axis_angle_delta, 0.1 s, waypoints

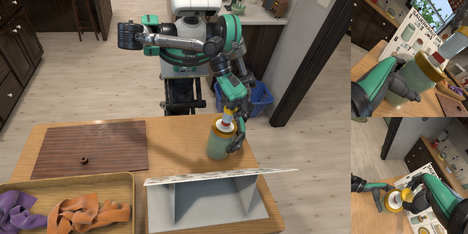R 584 41 263, 1 1 -100, 79 61 1, 36, tips 15 20 124, 24 71 125, 6 72 125, -10 43 56, -22 42 51. L 583 49 90, 28 -94 -20, -96 -28 -1, 93, tips 15 8 124, 20 -101 126, 4 -99 126, -13 -98 123, -28 -94 107. Base. Camera 1068 -250 760, -67 14 -73, 15 99 5

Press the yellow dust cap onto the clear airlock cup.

right position: 0.0 -0.2 -0.2; rotation: -0.64 0.70 -0.34 0.7; gripper: 2.2; thumb: 0.3 3.3 -1.0; index: -0.2 -1.7 -0.5; middle: 0.0 -1.5 -0.5; ring: 0.0 0.0 0.0; little: 0.0 0.0 0.0
left position: 0.0 0.0 0.0; rotation: 0.32 0.50 0.80 0.8; gripper: 7.8; thumb: -0.1 -2.7 0.3; index: 0.0 1.0 0.2; middle: 0.0 1.6 -0.1; ring: 0.1 0.4 0.0; little: 0.0 0.0 0.0
base: 0.0 0.0 0.0
